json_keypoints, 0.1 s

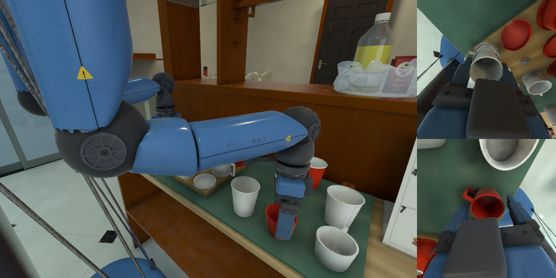R 359 -339 53, 0 0 -100, -90 -44 0, 90. L 362 90 103, 0 0 -100, 71 -70 0, 64. Base. Camera -3 -444 393, 68 63 -38, 67 -74 -2
{"right": {"points": [359.2, -339.2, 172.8, 408.8, -315.0, 52.9, 309.9, -362.8, 52.7]}, "left": {"points": [362.0, 90.3, 222.8, 391.9, 60.2, 102.9, 332.0, 119.5, 102.7]}, "base": [0.0, 0.0, 0.000]}

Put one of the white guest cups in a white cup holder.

{"right": {"points": [358.7, -338.7, 170.7, 397.9, -320.2, 50.8, 320.7, -357.6, 50.5]}, "left": {"points": [362.0, 90.4, 220.6, 399.7, 52.5, 100.7, 324.1, 127.3, 100.5]}}
